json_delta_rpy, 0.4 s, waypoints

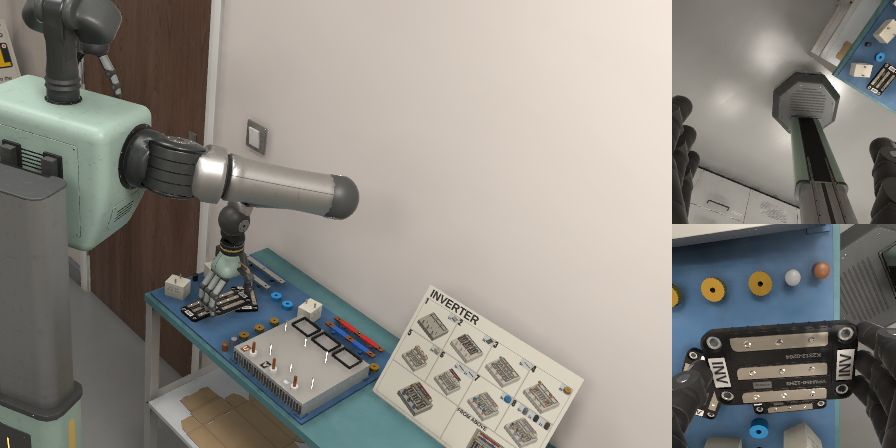R 342 -250 112, 0 0 -100, -88 47 0, 104, tips 0 -63 145, 23 59 147, 0 59 147, -23 59 147. L 438 211 546, 0 0 -100, 0 -100 0, 126, tips 0 76 145, 23 -74 147, 0 -74 147, -23 -74 147. Base. Camera -1084 -878 1239, 84 22 -49, 33 -93 14

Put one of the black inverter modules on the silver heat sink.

{"right": {"position": {"x": -46.9, "y": -148.6, "z": 17.6}, "rotation": {"roll": 0.0, "pitch": 0.5, "yaw": 1.2}, "grip": 0.71, "thumb": {"thumb_x": 0.0, "thumb_y": 22.2, "thumb_z": 2.0}, "index": {"index_x": 0.0, "index_y": -12.2, "index_z": 1.1}, "middle": {"middle_x": 0.0, "middle_y": -12.2, "middle_z": 1.1}, "ring": {"ring_x": 0.0, "ring_y": -12.2, "ring_z": 1.1}}, "left": {"position": {"x": -1.0, "y": -1.9, "z": 0.6}, "rotation": {"roll": 0.0, "pitch": -0.1, "yaw": 0.0}}}
